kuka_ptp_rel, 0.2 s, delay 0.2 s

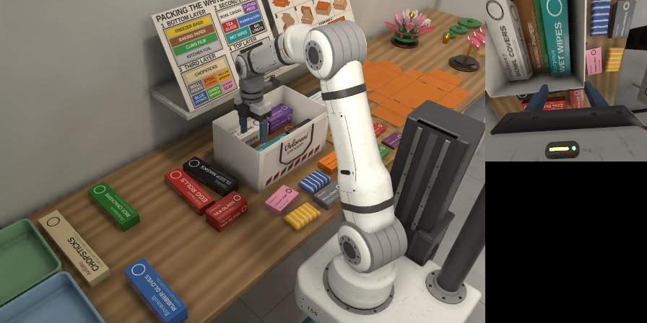R joints 106 25 100 -1 59 75, -83 -492 210, 1 8 -100, 1 100 8, 71. Torso joints 481. Base. Camera 657 221 986, -53 -54 -65, -72 70 0

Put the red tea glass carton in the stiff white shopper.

PTP_REL {A1 -4.43, A2 -1.11, A3 4.84, A4 0.33, A5 -4.58, A6 3.77}
